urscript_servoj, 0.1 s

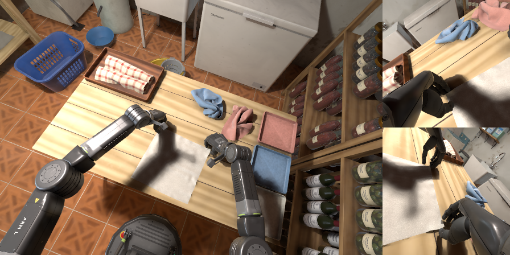R joints 81 17 -89 39 106 -52 -32, 665 -125 27, -7 0 -100, 69 72 -5, 22, tips 15 28 125, 21 65 126, 4 65 126, -12 66 122, -27 68 110. L joints 76 15 -72 41 69 -60 23, 676 134 23, -20 -15 -97, -98 8 19, 24, tips 15 -27 125, 21 -66 126, 4 -66 125, -12 -67 122, -27 -69 110. Torso joints 329. Base. Camera 385 -48 858, 39 5 -92, 34 -93 9
servoj([1.4151, 0.3039, -1.5591, 0.6746, 1.8530, -0.9035, -0.5601]) # right
rq_move(197) # right
set_thumb([0.015, 0.028, 0.125]) # right
set_index([0.021, 0.065, 0.126]) # right
set_middle([0.004, 0.065, 0.126]) # right
set_ring([-0.012, 0.066, 0.122]) # right
set_little([-0.027, 0.068, 0.110]) # right
servoj([1.3212, 0.2683, -1.2605, 0.7185, 1.2019, -1.0461, 0.4087]) # left
rq_move(191) # left
set_thumb([0.015, -0.027, 0.125]) # left
set_index([0.021, -0.066, 0.126]) # left
set_middle([0.004, -0.066, 0.125]) # left
set_ring([-0.012, -0.067, 0.122]) # left
set_little([-0.027, -0.069, 0.110]) # left
set_torso([0.329])
set_base([0.000, 0.000, 0.0000])

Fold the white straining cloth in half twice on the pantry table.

servoj([1.4340, 0.3639, -1.5981, 0.7788, 1.8096, -0.8298, -0.4604]) # right
set_thumb([0.015, 0.029, 0.125]) # right
set_index([0.021, 0.066, 0.126]) # right
set_middle([0.004, 0.066, 0.126]) # right
set_ring([-0.013, 0.065, 0.121]) # right
servoj([1.3248, 0.2557, -1.2846, 0.7038, 1.1400, -0.9804, 0.4114]) # left
rq_move(190) # left
set_middle([0.004, -0.067, 0.126]) # left
